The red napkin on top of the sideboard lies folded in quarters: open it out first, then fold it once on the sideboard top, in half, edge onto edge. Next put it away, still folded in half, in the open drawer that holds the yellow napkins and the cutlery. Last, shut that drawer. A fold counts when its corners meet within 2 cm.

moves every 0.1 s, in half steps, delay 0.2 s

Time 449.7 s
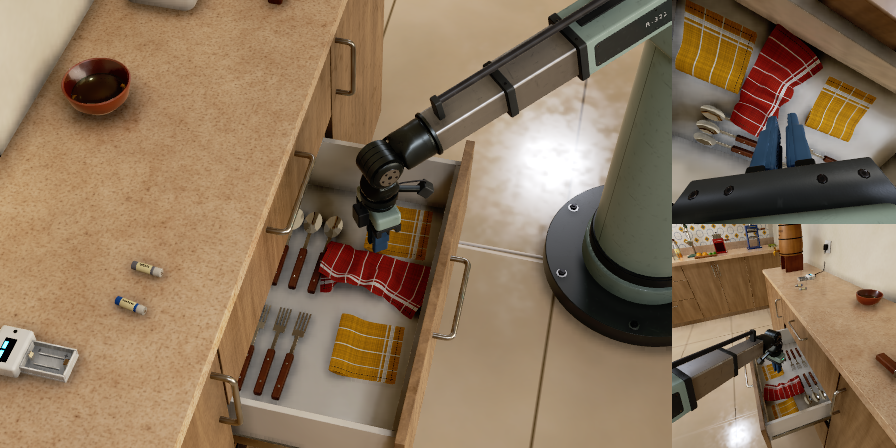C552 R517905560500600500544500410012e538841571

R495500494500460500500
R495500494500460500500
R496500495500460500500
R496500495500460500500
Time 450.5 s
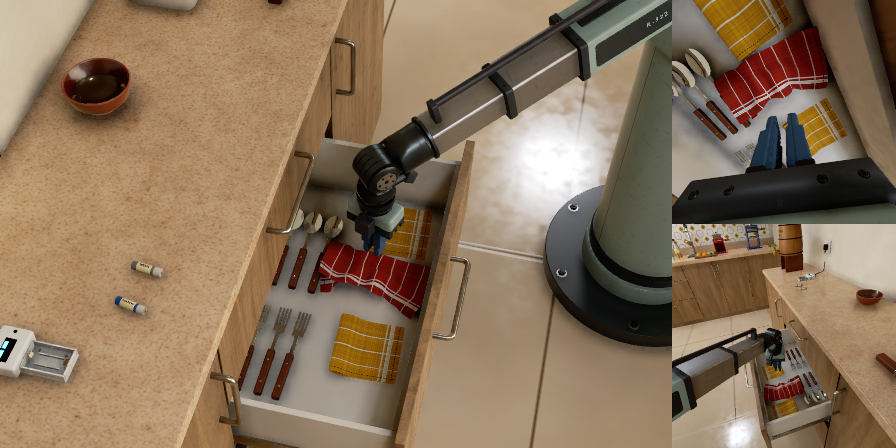C552 R515905557500600500586500449012e536841568

R498500494500464500500
R497500497500476500500
hold
hold
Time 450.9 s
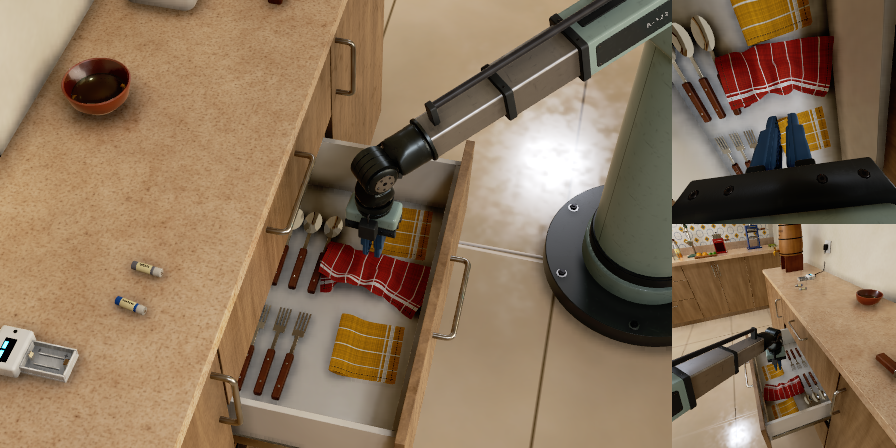C552 R515905556500600500596500473012e536841567

hold
R500500500500542500500
R500500500500586500500
R500500500500610500500
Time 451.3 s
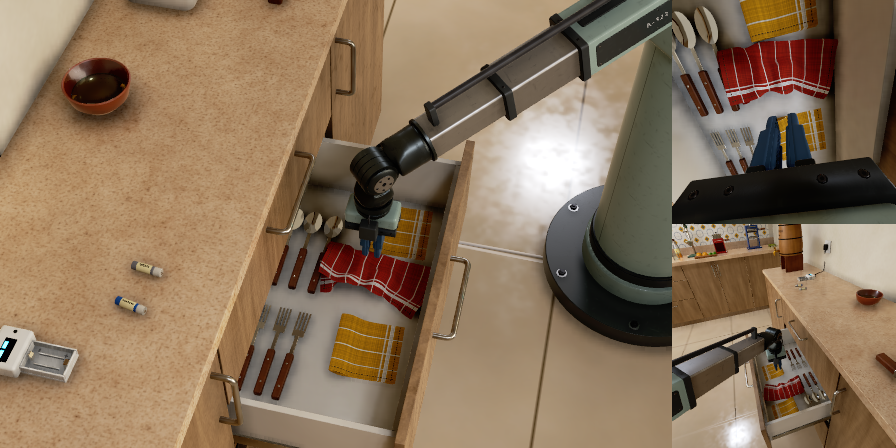C552 R514905556500600500596500473012e536841567

R500500500500610500500
R500500500500612500500
R500500500500616500500
R500500500500614500500
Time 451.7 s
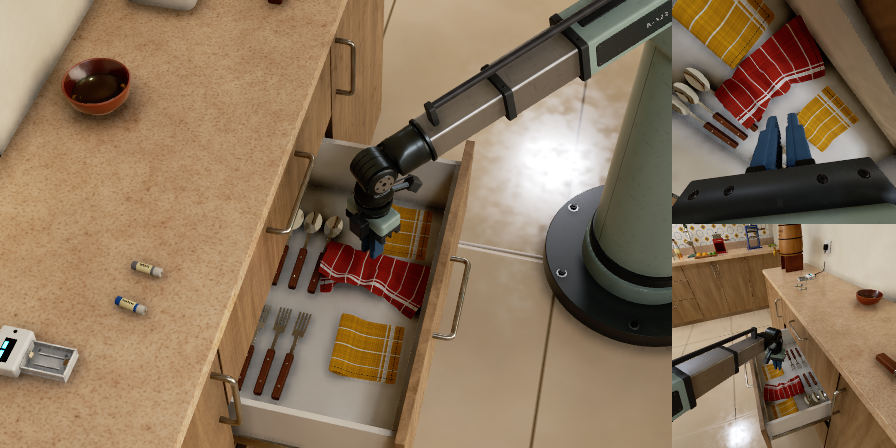C552 R514905556500600500552500415012e536841567

R500500500500612500500
R500500500500612500500
R500500500500612500500
R500500500500612500500
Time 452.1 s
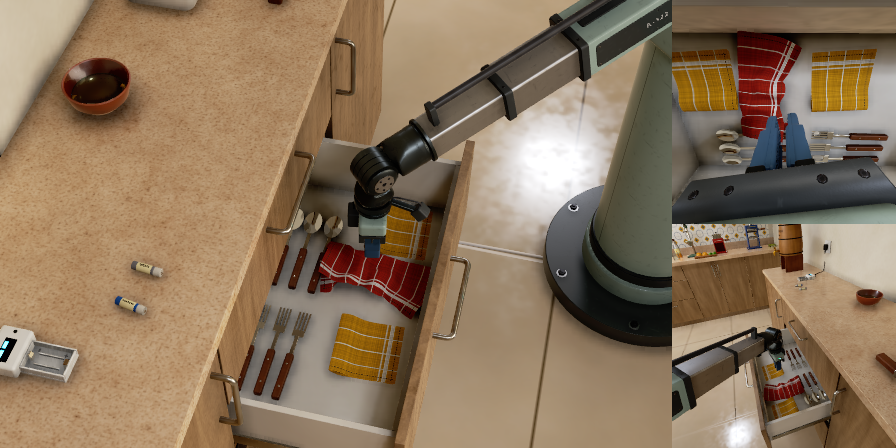C552 R514906556500600500474500403012e536841567

R499502498501602502500
R500510497513572503500
R500518497525542503500
R499524496531526503500
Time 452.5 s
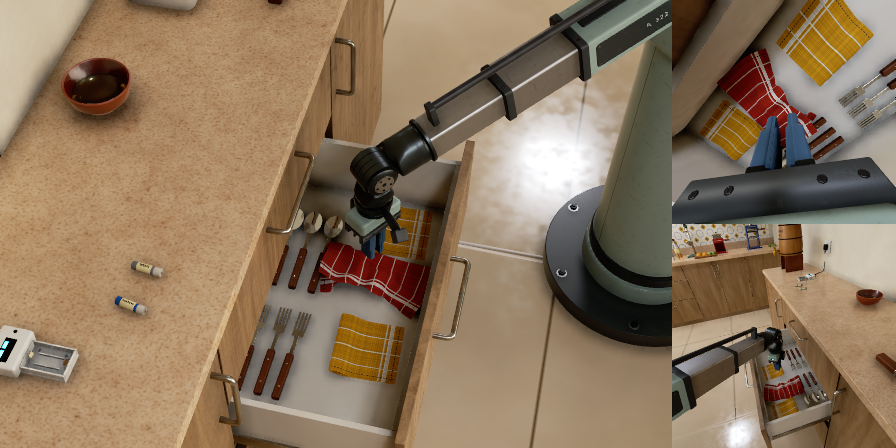C552 R514906556500600501416500446012e536842566

R497526497534522503500
R499526496532522502500
R500524497532522502500
R500524497532522502500
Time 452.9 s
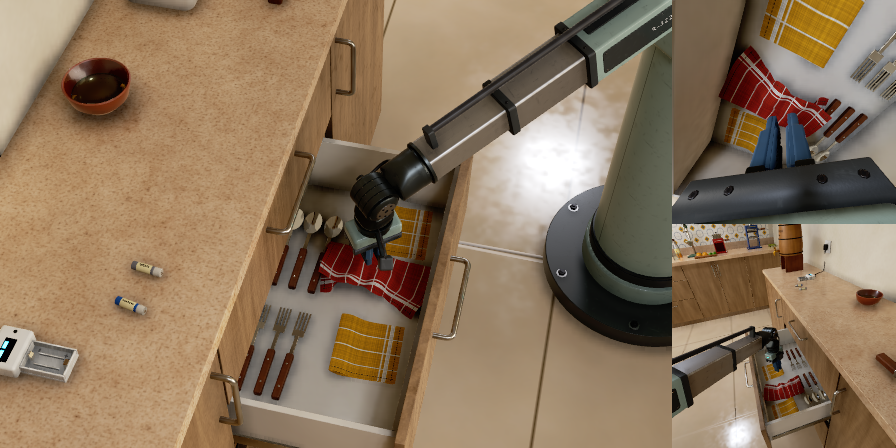C552 R514911555500597523407509465012e534848553

R499526496534522501500
R497526497534522501500
R499524496532522502500
R497524497532522502500
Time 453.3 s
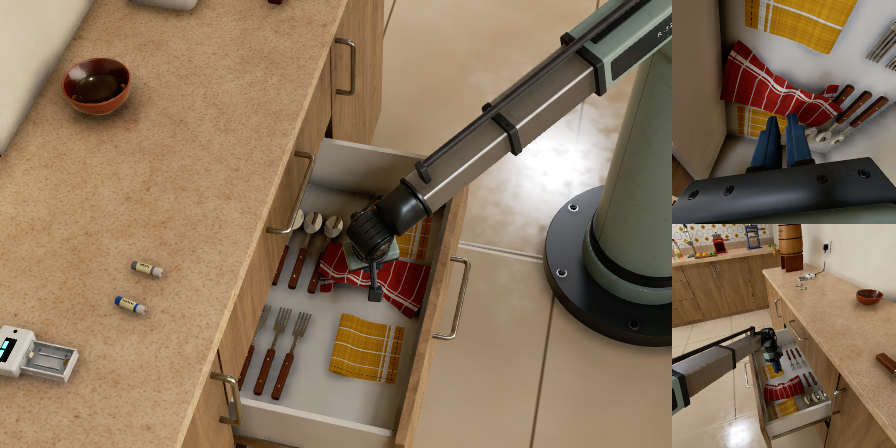C552 R514916555505589545403514483012e530858541

R500526497532522502500
R500526497532522502500
R500522497532520502500
R497516497524516501500
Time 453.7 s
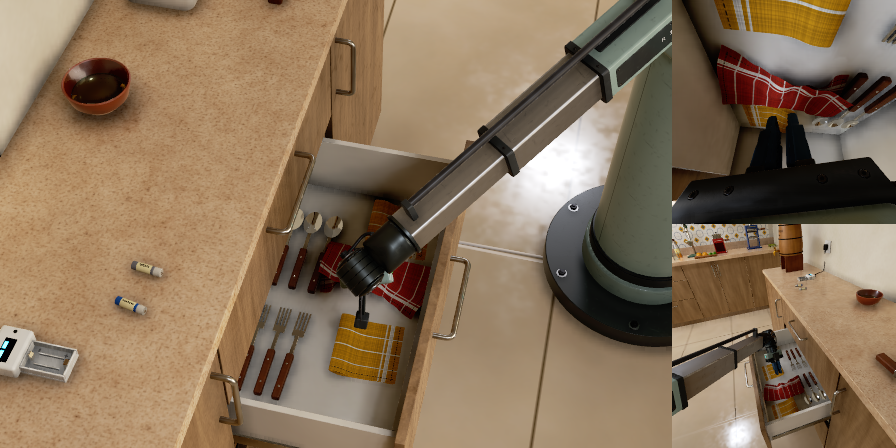C552 R514921554512577563401515502012e525869531

R499512498514510501500
hold
R500502500502500499500
hold
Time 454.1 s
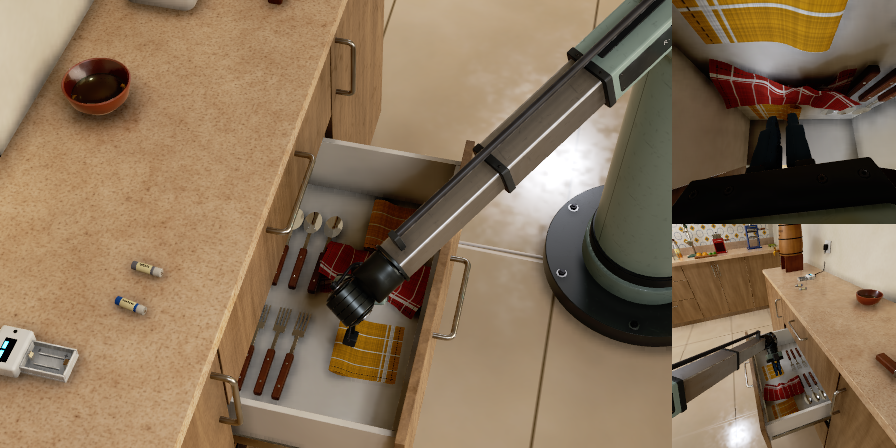C552 R514924554518567572402512513012e522876526

hold
R478500518490502510494
R455500537481504521500
R444498548475506526500
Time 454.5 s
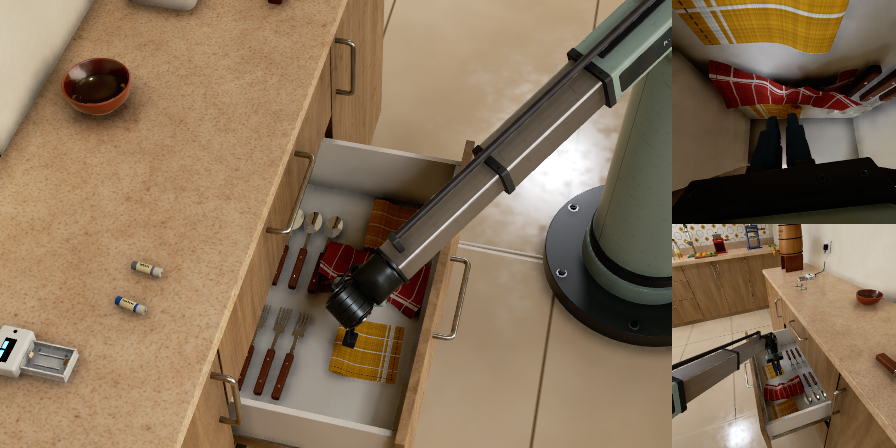C552 R514924554518567572402513513012e521876528

R446500544477504526500
R447502543477504526500
R450506540479504525500
R461514532485502517500
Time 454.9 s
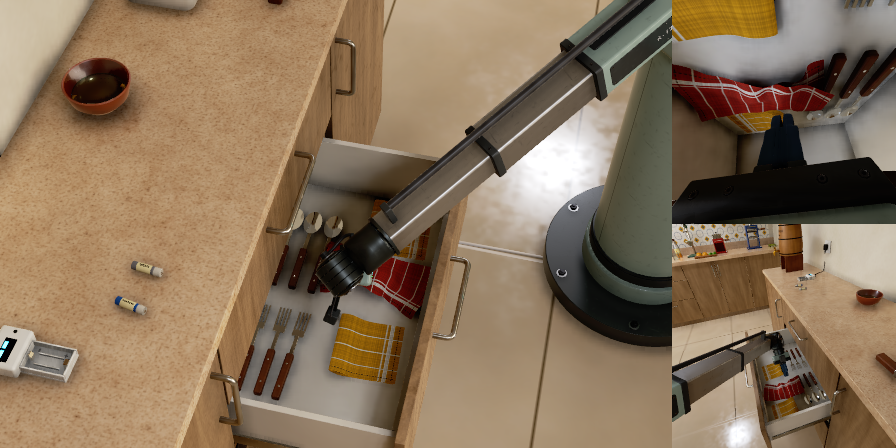C552 R502924563507580560401497516002e518869543

R471522524492500509500
R482528512
R491530505498500501500
R497532500
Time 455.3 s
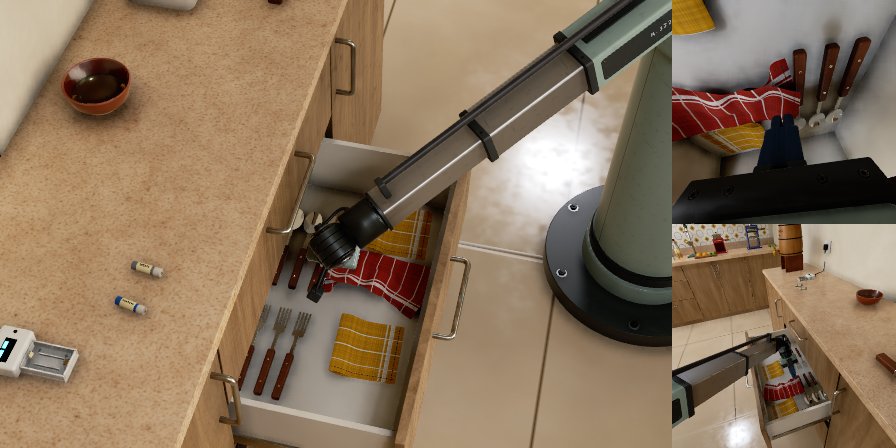C552 R495927569500586552402488518002e515870551

R499530498
R499526496
R501524494
R502522493
